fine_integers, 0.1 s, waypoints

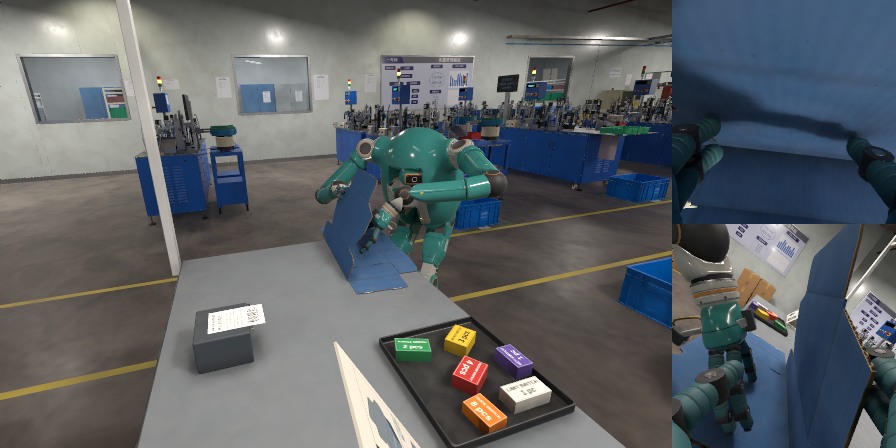R 546 -21 944, 65 76 0, 60 -52 61, 76, tips 0 -41 145, 12 55 147, -12 50 147. L 625 59 822, 51 -50 -70, 65 76 -7, 100, tips 0 59 145, 12 -58 147, -12 -57 147. Base. Camera 1604 712 1304, -75 -58 -33, -60 80 -3
54565,-2069,94367,-15444,-14624,-21156,7639,0,-4101,14544,1151,5475,14747,-1151,5020,14727,62546,5885,82159,7964,22452,-4243,9985,0,5935,14538,1152,-5779,14690,-1151,-5740,14658,0,0,0

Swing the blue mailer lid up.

53888,-1391,93391,-15185,-15355,-21492,3053,0,-1378,13888,1151,2687,14509,-1151,2384,14384,62535,5932,81178,7958,22600,-4232,8500,0,5704,14585,1151,-5008,14783,-1151,-5778,14653,0,0,-2
